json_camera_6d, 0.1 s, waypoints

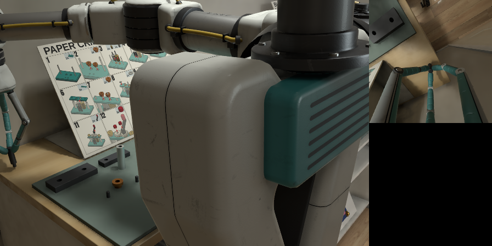R -413 59 943, 2 91 41, -98 -7 19, 9, tips 0 -10 198, 9 5 199, -11 6 199. Base. Camera 485, -1 -92 -40
{"arm": {"position": [-0.413, 0.059, 0.943], "rotation": [-0.205, 0.401, -0.893, -0.979, -0.069, 0.194], "gripper": 0.009, "thumb": [0.000, -0.010, 0.198], "index": [0.009, 0.005, 0.199], "middle": [-0.011, 0.006, 0.199]}, "base": [0.000, 0.000, 0.000]}

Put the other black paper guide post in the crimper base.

{"arm": {"position": [-0.373, 0.059, 0.867], "rotation": [-0.206, 0.401, -0.893, -0.978, -0.070, 0.195], "gripper": 0.000, "thumb": [0.000, -0.003, 0.197], "index": [0.001, 0.001, 0.196], "middle": [-0.002, 0.001, 0.196]}, "base": [0.000, 0.000, 0.000]}
